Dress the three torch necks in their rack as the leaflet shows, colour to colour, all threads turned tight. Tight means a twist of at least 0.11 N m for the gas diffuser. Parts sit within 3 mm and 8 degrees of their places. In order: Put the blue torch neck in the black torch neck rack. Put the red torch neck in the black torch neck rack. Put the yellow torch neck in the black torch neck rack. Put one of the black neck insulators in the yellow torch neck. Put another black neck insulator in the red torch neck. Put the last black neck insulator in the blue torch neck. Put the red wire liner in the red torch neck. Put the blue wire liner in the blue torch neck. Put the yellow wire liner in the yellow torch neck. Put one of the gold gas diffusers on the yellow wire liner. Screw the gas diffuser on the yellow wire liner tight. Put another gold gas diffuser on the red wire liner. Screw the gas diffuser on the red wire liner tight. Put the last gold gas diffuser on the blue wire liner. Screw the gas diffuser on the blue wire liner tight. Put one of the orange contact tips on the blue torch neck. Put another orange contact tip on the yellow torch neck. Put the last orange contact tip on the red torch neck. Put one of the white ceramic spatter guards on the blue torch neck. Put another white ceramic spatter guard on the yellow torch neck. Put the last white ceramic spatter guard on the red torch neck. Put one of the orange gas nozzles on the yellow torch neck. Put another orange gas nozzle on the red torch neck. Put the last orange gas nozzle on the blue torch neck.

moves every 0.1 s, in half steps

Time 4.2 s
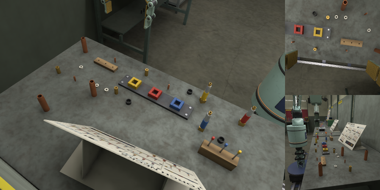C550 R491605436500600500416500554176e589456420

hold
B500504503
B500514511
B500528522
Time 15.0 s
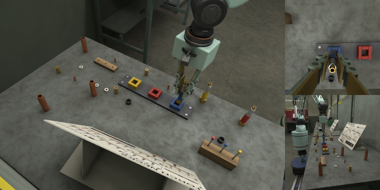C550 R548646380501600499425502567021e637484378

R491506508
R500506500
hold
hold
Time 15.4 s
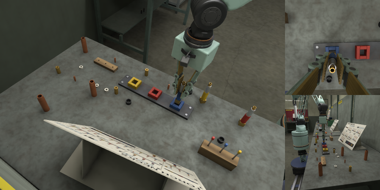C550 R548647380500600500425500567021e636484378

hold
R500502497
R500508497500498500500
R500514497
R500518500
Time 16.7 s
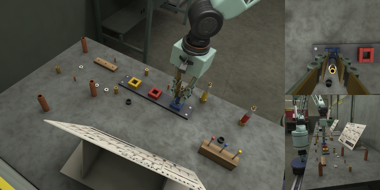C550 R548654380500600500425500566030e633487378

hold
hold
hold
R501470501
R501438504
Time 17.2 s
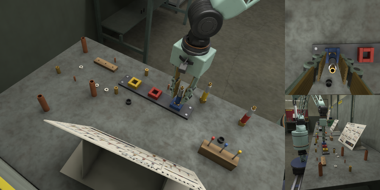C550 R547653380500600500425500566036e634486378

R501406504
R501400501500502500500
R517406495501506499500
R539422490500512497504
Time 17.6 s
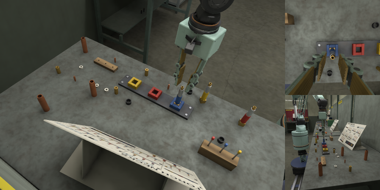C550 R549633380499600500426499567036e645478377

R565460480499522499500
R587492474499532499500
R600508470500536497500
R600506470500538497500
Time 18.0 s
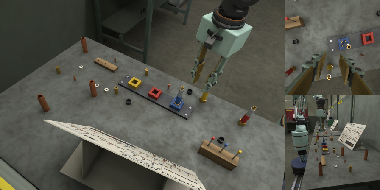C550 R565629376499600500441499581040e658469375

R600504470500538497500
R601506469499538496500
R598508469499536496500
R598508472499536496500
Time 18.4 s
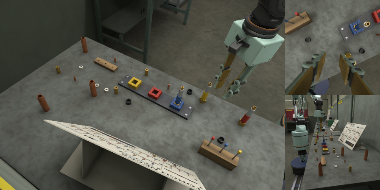C550 R585630370498600501464499593040e671463372

R598508472499536496500
R600510470499538496500
R601510469499538496500
R598508472497536497505
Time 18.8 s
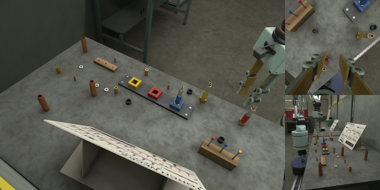C550 R605632364499600501491499600040e683458370

R575514479497526497500
R546524486499516496500
R517524493
R506514498499502496497
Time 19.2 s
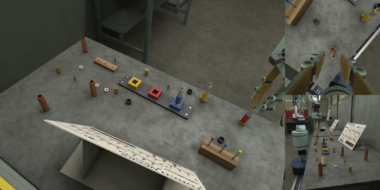C550 R616636360499600501504499600045e687456368

R501504501
hold
hold
hold
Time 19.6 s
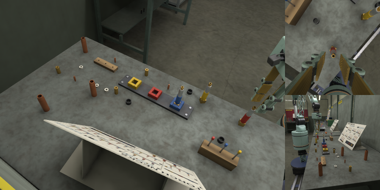C550 R616636360500600500505500600042e686457368

hold
hold
R493522501
R489546502
R490572501
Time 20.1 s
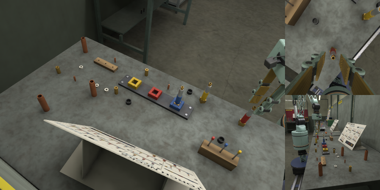C550 R615641361500600500505500600042e681458368

R497580500
R500574500
R501556501
R503528500
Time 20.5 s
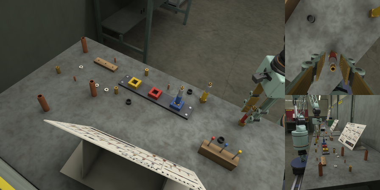C550 R615655361501600500505500600042e666465366

hold
hold
R500498500500500500460
R500500500500500500460
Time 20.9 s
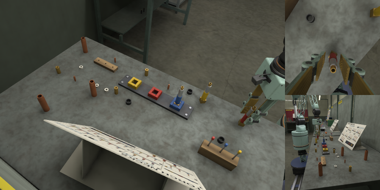C550 R615657361500600500505500600042e666465366

R500500500500500500460
R500500500500500500465
hold
hold
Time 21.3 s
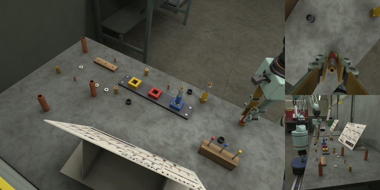C550 R615657361500600500505500600021e665465366

hold
hold
R500488500
R503476500
R504468499
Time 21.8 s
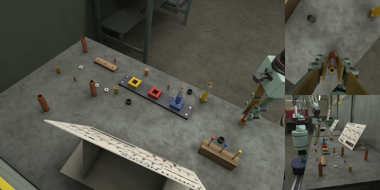C550 R615654361500600500505500600021e668464366

R501468499
R500468500
R500472503
R500484503
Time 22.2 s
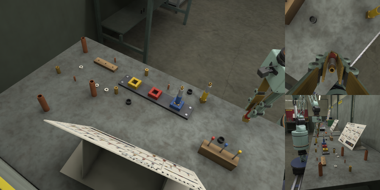C550 R615648361500600500505500600021e674461367

hold
R500498500
hold
R496496501
R474484510
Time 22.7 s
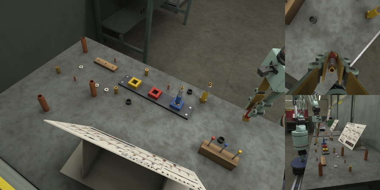C550 R615648361500600500505500600021e675461367

R448468520500502500500
R425454530500504500500
R412450533500506500500
R407452534501506501500
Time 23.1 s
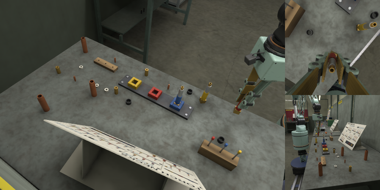C550 R602639366501600499507500600021e673462371

R409454536503506503500
R407454537501506504500
R405450541501506504500
R404452537
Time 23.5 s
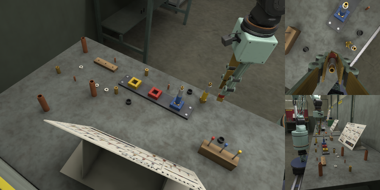C550 R583630374501600499511501599021e668464374

R406454533503504503500
R402458531503506503500
R400460532
R399470534500504503500
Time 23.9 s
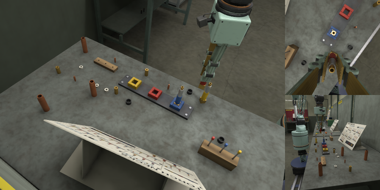C550 R563620381502600500514500599021e659469377

R399484536501506504500
R397506541501506504500
R400526541501506504500
R414554539501506504500
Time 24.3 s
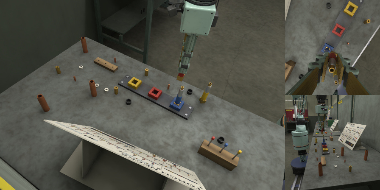C550 R542620389503600500518500598021e644479381

R427576533
R436592527501504507500
R441594523502506506500
R456586517
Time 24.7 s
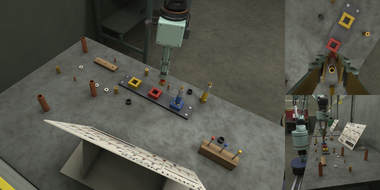C550 R528637395502600500522500598021e628492385

R473570508501504504500
R489542502
R496518498
R503502497
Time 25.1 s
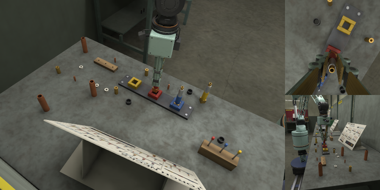C550 R524647396500600500523500597021e622498386

hold
hold
hold
R497504497
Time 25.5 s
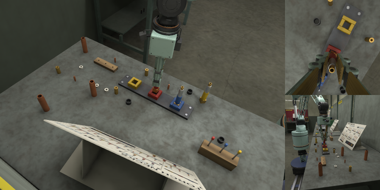C550 R524647396500600500523500597021e623497386

R498510494500498500500
R498516494
R499518499
R499524501
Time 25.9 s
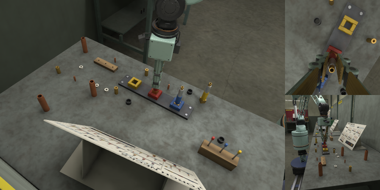C550 R524650395500600501523499597021e621499386

R499528501
R500518500
hold
hold
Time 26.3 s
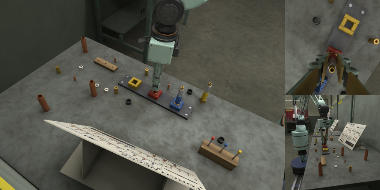C550 R524654395500600500523500597021e620500386

R499504499500500500515
hold
hold
hold
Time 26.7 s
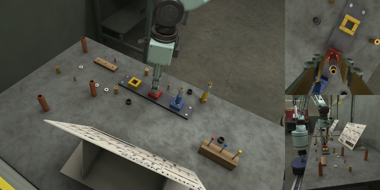C550 R524654395500600500523500597036e619501386

hold
hold
hold
R501464501
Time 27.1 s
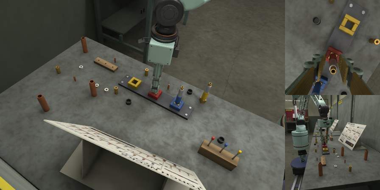C550 R524654395500600500523500597036e619500386

R503426500
R503390500
R506394498499500499504
R542422493
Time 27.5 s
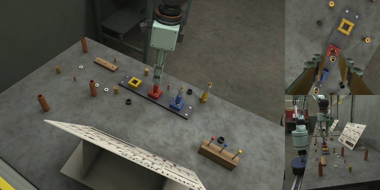C550 R524636395499600500523500597037e627492385

R586456488
R614488487
R620502490
R619516493
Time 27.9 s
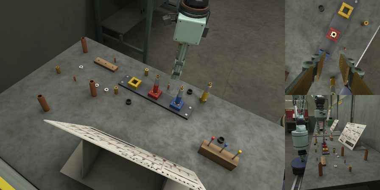C550 R544631393498600500523500597040e643479384

R619518493
R621520489500498494504
R620516487
R601512488
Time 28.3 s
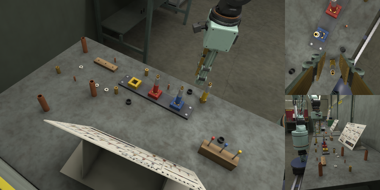C550 R568635391498600500522500598041e657470382

R577506493
R541506495499500496497
R517506498
hold
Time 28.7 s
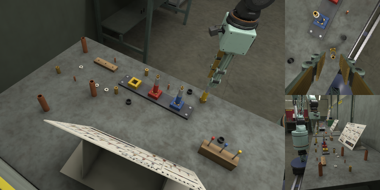C550 R579636389498600500522500598041e663467382

hold
R499500501500500497500
hold
hold
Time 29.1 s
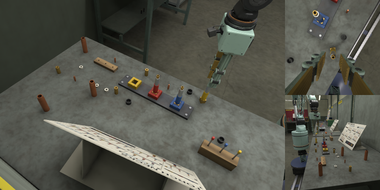C550 R579636390500600500522500598041e661467382

hold
R500526500
R503552500
R501578501
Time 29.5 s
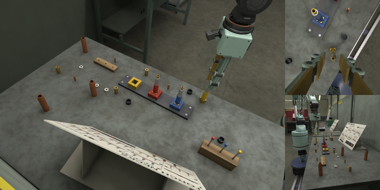C550 R579641390500600500522500598041e658469382

R504580502
R501570501
R501550501
R501524501
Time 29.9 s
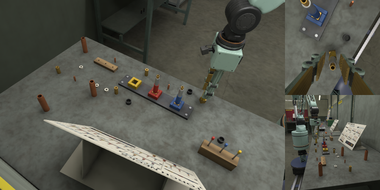C550 R579655390501600500522500598041e648476383

R500510500
hold
R500498500501500501460
R500500500
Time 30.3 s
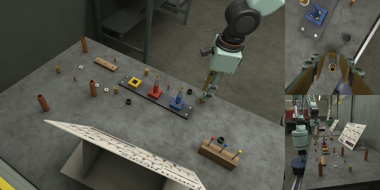C550 R579657390500600500522500598041e648476383

R500500500500500500500
hold
hold
hold
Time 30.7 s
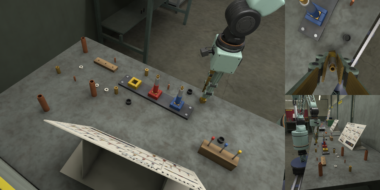C550 R579657390500600500522500598021e648476383

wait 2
R500488500
R500476500
R500466500
R501468501
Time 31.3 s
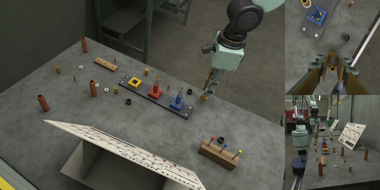C550 R579653390500600500522500598021e651474383

R500468503
R500470503
R499480501
hold
